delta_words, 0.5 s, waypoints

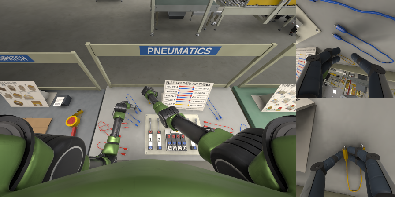R 54 920 501, 0 100 0, -91 0 -42, 9, tips 0 -13 145, 12 12 147, -12 12 147. L -139 853 406, 50 80 33, -79 26 55, 26, tips 0 22 145, 12 -21 146, -12 -21 146. Base. Head 0 60. Camera 937, 0 87 50, 100 0 0

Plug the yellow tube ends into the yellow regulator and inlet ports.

R up 40 tipaway 6 ccw 2 tipleft 1 close 9t500516493i500487494m500487494 L right 12 up 8 away 2 tipaway 2 cw 1 tipleft 1 open 1t500500500i500500500m500500500 B500500500
